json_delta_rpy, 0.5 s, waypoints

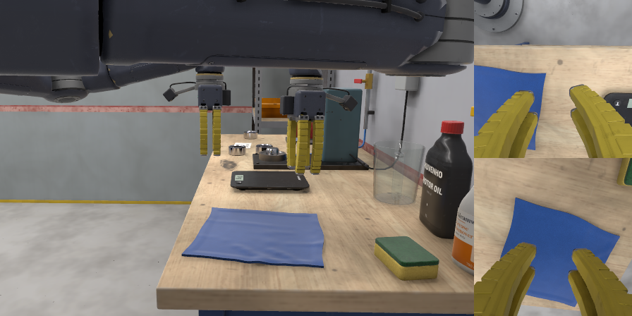R 665 -200 1031, -6 -3 -100, -74 -67 6, 42. L 662 42 1038, -4 -3 -100, 75 66 -5, 41. Camera -9 -529 1217, 79 58 -22, 59 -81 0

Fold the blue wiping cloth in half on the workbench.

{"right": {"position": {"x": 74.8, "y": 25.9, "z": -56.8}, "rotation": {"roll": -1.4, "pitch": -0.4, "yaw": -14.9}, "grip": 0.36}, "left": {"position": {"x": -7.5, "y": -43.1, "z": -63.8}, "rotation": {"roll": -1.2, "pitch": 0.6, "yaw": -14.2}, "grip": 0.36}}
